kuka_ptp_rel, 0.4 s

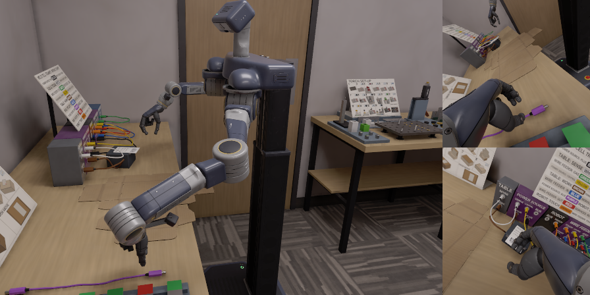R joints 106 77 -96 123 71 -54 28, 381 -329 172, 2 21 -98, 100 -8 0, 29, tips 15 25 125, 24 69 125, 6 69 126, -10 40 66, -21 40 59. L joints 66 75 -94 35 119 -98 -117, 423 478 71, -7 -8 -99, -5 100 -7, 24, tips 15 -27 124, 23 -66 125, 7 -66 125, -10 -41 66, -21 -39 59. Torso joints 649. Base. Camera 381 1243 667, -21 -91 -35, -98 21 2

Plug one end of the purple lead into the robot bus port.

R: GRIP(28.9)
L: PTP_REL {A1 -0.93, A2 -1.13, A3 0.11, A4 -2.04, A5 -0.68, A6 0.34, A7 -1.42}
L: GRIP(24.4)
